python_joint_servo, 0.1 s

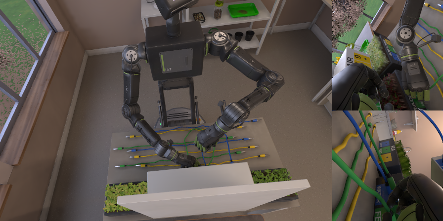R joints 32 15 -44 76 73 -29 -86, 576 26 33, 65 26 -71, 0 94 35, 0, tips 18 36 105, 19 58 107, 7 43 69, -10 40 61, -22 40 55. L joints 77 39 -68 98 88 -65 -39, 527 81 245, 31 2 -95, -5 100 1, 3, tips 17 -34 107, 18 -60 107, 6 -44 74, -10 -41 66, -22 -39 60. Torso joints 460. Base. Camera 830 -43 1035, -55 -4 -83, 7 99 -10
right.servo_j([0.551, 0.270, -0.776, 1.323, 1.280, -0.503, -1.505])
right.gripper.move(0.000)
right.move_thumb(0.018, 0.036, 0.105)
right.move_index(0.019, 0.058, 0.107)
right.move_middle(0.007, 0.043, 0.069)
right.move_ring(-0.010, 0.040, 0.061)
right.move_little(-0.022, 0.040, 0.055)
left.servo_j([1.340, 0.683, -1.187, 1.706, 1.529, -1.128, -0.675])
left.gripper.move(0.003)
left.move_thumb(0.017, -0.034, 0.107)
left.move_index(0.018, -0.060, 0.107)
left.move_middle(0.006, -0.044, 0.074)
left.move_ring(-0.010, -0.041, 0.066)
left.move_little(-0.022, -0.039, 0.060)
torso.move(0.460)
base.move(0.000, 0.000, 0.000)

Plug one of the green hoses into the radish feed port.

right.servo_j([0.540, 0.290, -0.776, 1.389, 1.215, -0.520, -1.420])
right.gripper.move(0.015)
right.move_thumb(0.018, 0.025, 0.108)
right.move_index(0.017, 0.068, 0.108)
right.move_middle(0.007, 0.043, 0.074)
right.move_ring(-0.010, 0.040, 0.065)
right.move_little(-0.022, 0.039, 0.057)
left.servo_j([1.353, 0.839, -1.151, 1.877, 1.462, -1.123, -0.552])
left.gripper.move(0.012)
left.move_thumb(0.017, -0.028, 0.106)
left.move_index(0.017, -0.065, 0.107)
left.move_little(-0.021, -0.039, 0.060)
